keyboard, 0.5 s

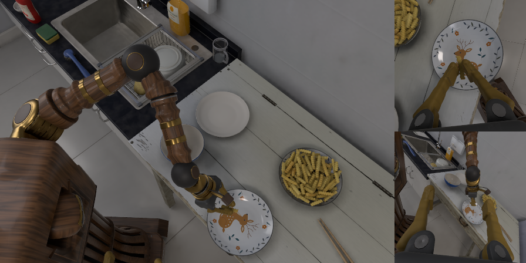R -154 719 83, 22 28 93, 96 -22 -16, 100. L 67 926 258, 56 81 -19, -32 0 -95, 8. Camera 1020, -2 87 48, 100 3 0

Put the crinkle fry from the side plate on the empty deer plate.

L> d20 f19 s27 e3 x2
